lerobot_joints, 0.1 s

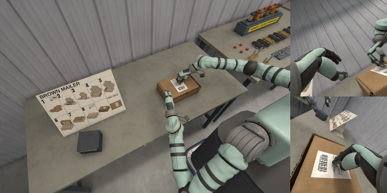R joints 73 17 -55 68 92 -59 12, 544 124 97, -11 22 -97, 49 86 13, 0, tips 12 41 101, 19 38 104, 4 40 104. L joints -13 49 4 131 5 -10 63, 445 291 182, 75 -40 -52, -57 -2 -82, 37, tips 12 -15 104, 18 -64 105, 4 -64 105. Torso joints 233. Base. Camera 69 624 896, 50 -24 -83, -46 -89 -2
{"right_j1.pos": 73.3, "right_j2.pos": 17.0, "right_j3.pos": -55.2, "right_j4.pos": 67.9, "right_j5.pos": 91.9, "right_j6.pos": -59.1, "right_j7.pos": 12.4, "right_grip.pos": 0, "right_thumb_x.pos": 12.2, "right_thumb_y.pos": 41.4, "right_thumb_z.pos": 101.4, "right_index_x.pos": 19.5, "right_index_y.pos": 37.6, "right_index_z.pos": 103.7, "right_middle_x.pos": 3.7, "right_middle_y.pos": 40.3, "right_middle_z.pos": 103.6, "left_j1.pos": -12.9, "left_j2.pos": 48.9, "left_j3.pos": 4.5, "left_j4.pos": 131.4, "left_j5.pos": 4.8, "left_j6.pos": -9.9, "left_j7.pos": 62.7, "left_grip.pos": 46, "left_thumb_x.pos": 12.5, "left_thumb_y.pos": -14.8, "left_thumb_z.pos": 104.2, "left_index_x.pos": 17.7, "left_index_y.pos": -64.2, "left_index_z.pos": 105.4, "left_middle_x.pos": 3.9, "left_middle_y.pos": -64.3, "left_middle_z.pos": 105.4, "t1.pos": 232.9, "forward.pos": 0.0, "left.pos": 0.0, "turn_left.pos": 0.0}

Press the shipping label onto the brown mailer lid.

{"right_j1.pos": 75.1, "right_j2.pos": 19.0, "right_j3.pos": -54.6, "right_j4.pos": 71.0, "right_j5.pos": 93.1, "right_j6.pos": -61.4, "right_j7.pos": 15.9, "right_grip.pos": 59, "right_thumb_x.pos": 12.8, "right_thumb_y.pos": 7.2, "right_thumb_z.pos": 104.8, "right_index_x.pos": 19.4, "right_index_y.pos": 71.9, "right_index_z.pos": 105.8, "right_middle_x.pos": 2.7, "right_middle_y.pos": 71.3, "right_middle_z.pos": 105.9, "left_j1.pos": -13.3, "left_j2.pos": 49.2, "left_j3.pos": 5.0, "left_j4.pos": 132.1, "left_j5.pos": 5.1, "left_j6.pos": -10.2, "left_j7.pos": 62.9, "left_grip.pos": 70, "left_thumb_x.pos": 12.5, "left_thumb_y.pos": -4.9, "left_thumb_z.pos": 104.2, "left_index_x.pos": 17.6, "left_index_y.pos": -73.7, "left_index_z.pos": 105.3, "left_middle_x.pos": 3.9, "left_middle_y.pos": -74.0, "left_middle_z.pos": 105.3, "t1.pos": 233.0, "forward.pos": 0.1, "left.pos": -0.1, "turn_left.pos": 0.0}
